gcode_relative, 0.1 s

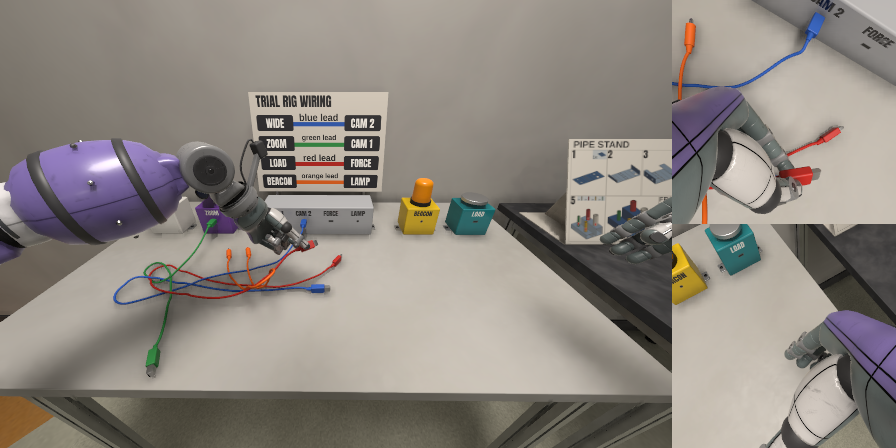R 419 -344 243, 5 66 -75, 61 -62 -50, 96, tips 15 -12 123, 21 106 124, 4 106 125, -13 107 122. L 572 74 113, -14 -81 -57, -59 -40 71, 0, tips 16 -37 124, 16 -56 125, 6 -45 63, -10 -43 55. Base. Camera 202 1 393, 85 1 -52, 1 -100 0

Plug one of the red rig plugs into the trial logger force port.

T2 G91 G1 X13.4 Y-3.9 Z-2.8 A-2.1 B3.0 C4.9 S0.0
